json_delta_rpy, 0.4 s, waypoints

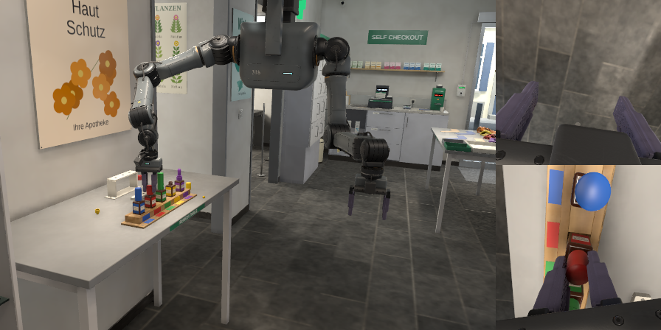R 399 -406 989, 0 0 -100, 26 -97 0, 25. L 465 420 1026, 0 0 -100, 0 -100 0, 94. Base. Camera 1745 386 1473, -93 -27 -24, -29 96 3

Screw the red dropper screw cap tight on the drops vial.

{"right": {"position": {"x": 0.9, "y": 0.1, "z": -0.1}, "rotation": {"roll": 0.0, "pitch": 0.1, "yaw": -54.7}, "grip": 0.00}, "left": {"position": {"x": 0.1, "y": 0.0, "z": 0.2}}}
